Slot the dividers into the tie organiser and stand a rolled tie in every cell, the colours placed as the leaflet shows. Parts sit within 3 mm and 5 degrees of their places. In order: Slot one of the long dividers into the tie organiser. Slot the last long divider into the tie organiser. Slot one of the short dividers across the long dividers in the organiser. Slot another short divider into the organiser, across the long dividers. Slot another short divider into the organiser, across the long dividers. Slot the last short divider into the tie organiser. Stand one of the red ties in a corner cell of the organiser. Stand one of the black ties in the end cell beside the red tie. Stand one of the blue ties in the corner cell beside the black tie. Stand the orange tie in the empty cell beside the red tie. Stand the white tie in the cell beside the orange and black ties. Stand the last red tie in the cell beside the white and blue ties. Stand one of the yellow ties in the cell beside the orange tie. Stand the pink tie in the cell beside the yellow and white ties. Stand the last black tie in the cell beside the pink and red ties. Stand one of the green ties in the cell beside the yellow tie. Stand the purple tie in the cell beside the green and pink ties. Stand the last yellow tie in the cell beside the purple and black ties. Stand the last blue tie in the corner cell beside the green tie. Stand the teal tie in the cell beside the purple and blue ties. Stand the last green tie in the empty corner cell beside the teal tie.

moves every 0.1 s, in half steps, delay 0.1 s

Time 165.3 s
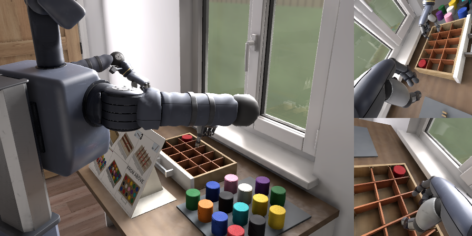C522 R519658568476597508523498597035t515512625i515582625m506543574r490540566l479539559e541585469 L455628622509600498403509522016t515469625i524438625m507437625r490460566l479461560e364589587

R527498403
R527498403
R525498402
R523500401497498501500
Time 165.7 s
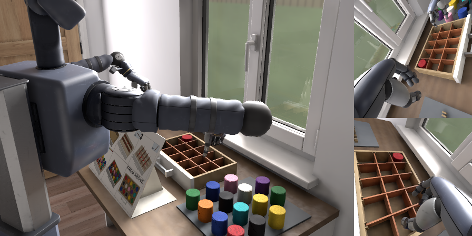C522 R525657546476597508523498597035t515512625i515582625m506543574r490540566l478539559e544582447 L455628622509600498403509522016t515469625i524438625m507437625r490460566l479461560e364589587

R522502400
R523502401
R523502401
R521500402
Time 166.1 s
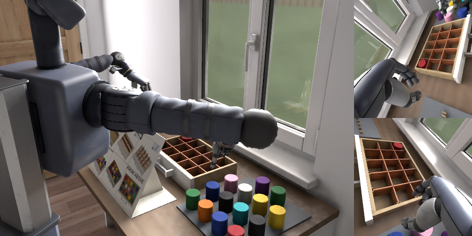C522 R530658524476597507523498597035t515512625i515582625m506543574r490540566l478539559e542580426 L455628622509600498403509522016t515469625i524438625m507437625r490460566l479461560e364589587

R522500403
R525502402
R524510404
R519522412e463492443
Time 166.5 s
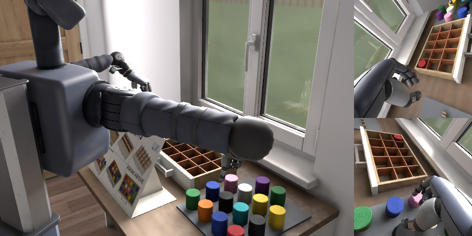C522 R536658502475597507523498597035t515512625i515582625m506543574r490540566l478539559e534576406 L455628622509600498403509522016t515469625i524438625m507437625r490460566l479461560e364589587

R511536447e483500477
R505542482e505506507
R503528499
hold
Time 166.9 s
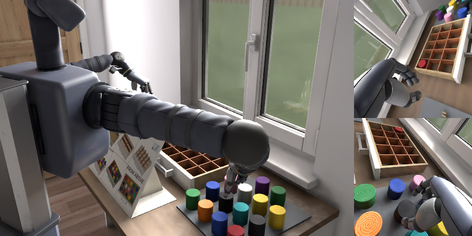C522 R538665492475597507522499597035t515512625i515582625m506543574r490540566l478539559e530576400 L455628622509600498403509522016t515469625i524438625m507437625r490460566l479461560e364589587

R500500500
hold
R500502500t500496500i500504501
R501506503
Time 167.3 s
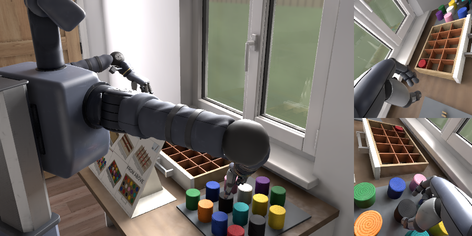C522 R538666492475597507522499597035t515512625i515582625m506543574r490540566l478539559e530576401 L455628622509600498403509522016t515469625i524438625m507437625r490460566l479461560e364589587

R501512503i500502500
R499518502
R497522501
R498522499
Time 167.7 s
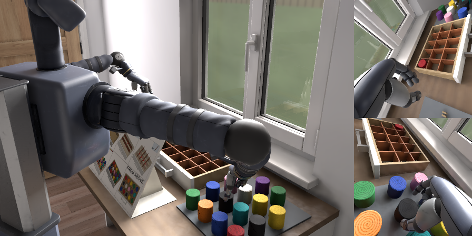C522 R538669492475597507522499597041t515509625i515585625m506543574r490540566l478539559e531576402 L455628622509600498403509522016t515469625i524438625m507437625r490460566l479461560e364589587

R500516500
R502508501
hold
hold
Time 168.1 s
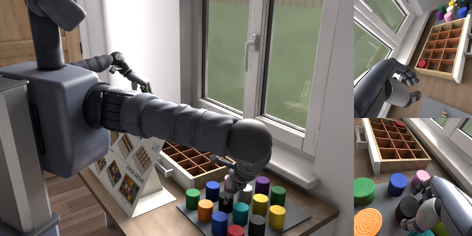C522 R538672493475597507522499597041t515508625i515585625m506543574r490540566l478539559e532577404 L455628622509600498403509522016t515469625i524438625m507437625r490460566l479461560e364589587

Rt500503500i500495500
Rt500504500
Ri500495500
Rt500503500i500495500
Rt500503500i500495500
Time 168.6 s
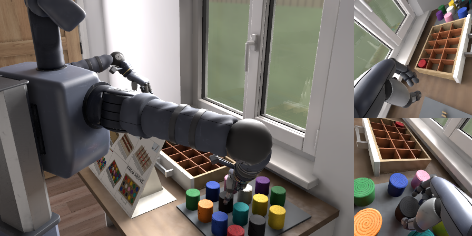C522 R538672493475597507522499597035t515512625i515579625m506543574r490540566l478539559e532577405 L455628622509600498403509522016t515469625i524438625m507437625r490460566l479461560e364589587

Rt500503500i500495500
Rt500499500i499500500
Rt500504499i500496499
Rt501509499i501492499m500500497r500500497l501500498
Rt501512499i501489499
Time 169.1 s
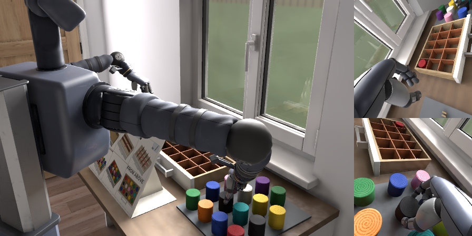C522 R538672493475597507522499597032t515513625i515576625m506543574r490540566l478539559e532577405 L455628622509600498403509522016t515469625i524438625m507437625r490460566l479461560e364589587

Rm500500497r500500497l501501497
Rt500513498i501488498m500500497r500500497
Rm500500497l500500498
Rm500500497r500500497l500500498
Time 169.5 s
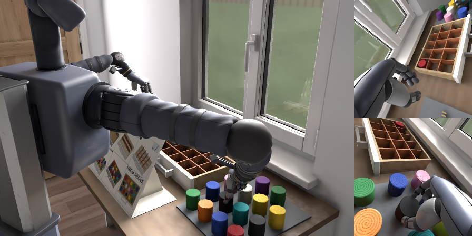C522 R538672493475597507522499597030t515514624i515575625m506543570r490540562l479540556e532577405 L455628622509600498403509522016t515469625i524438625m507437625r490460566l479461560e364589587

Rt501512499m500500497l500500498
Rm500500497r500501497l500501498
R498494499
R498488499m500500497r500501498l500501498
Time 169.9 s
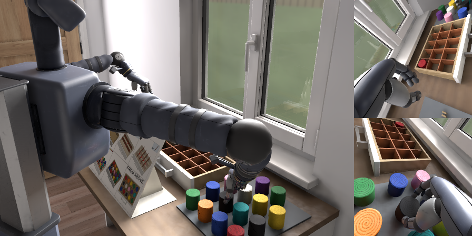C522 R538672493475597507522499597030t515514624i515575625m506543566r490541559l479541553e532577405 L455628622509600498403509522016t515469625i524438625m507437625r490460566l479461560e364589587

R498486499
R500486500
Rm500502499r500501499l500501499
R500496500
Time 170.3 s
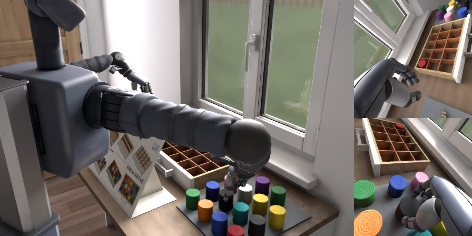C522 R538669492475597507522499597030t515514624i515575625m506544563r490541557l478541552e531576403 L455628622509600498403509522016t515469625i524438625m507437625r490460566l479461560e364589587

hold
Rt500513498r499501499
R500498500
R500480500
R499458502
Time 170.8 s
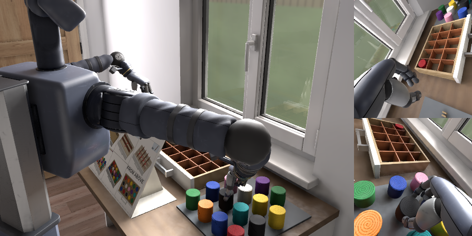C522 R538668492475597507522499597031t515514624i515575625m506545563r490543556l478542551e531576403 L455628622509600498403509522016t515469625i524438625m507437625r490460566l479461560e364589587

R496436507
R495426518
R486438541
R475460566
